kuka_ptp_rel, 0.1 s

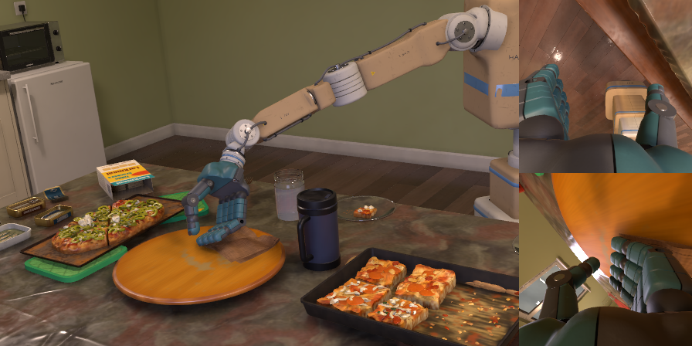R joints 10 74 22 -71 35 -12, 376 -1005 87, 59 -48 -65, -10 75 -65, 19, tips 0 -25 180, 43 20 183, 14 20 183, -14 20 183, -43 20 183. L joints 54 16 65 18 -116 100, 652 241 94, -2 0 -100, 0 -100 0, 156, tips 0 97 180, 43 -93 183, 14 -93 183, -14 -93 183, -43 -93 183. Torso joints 440. Camera 1952 -1022 728, -95 10 -31, 13 99 -9

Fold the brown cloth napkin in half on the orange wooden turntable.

R: PTP_REL {A1 0.94, A2 -0.13, A3 -1.22, A4 0.05, A5 0.41, A6 -1.02}
R: GRIP(21.9)
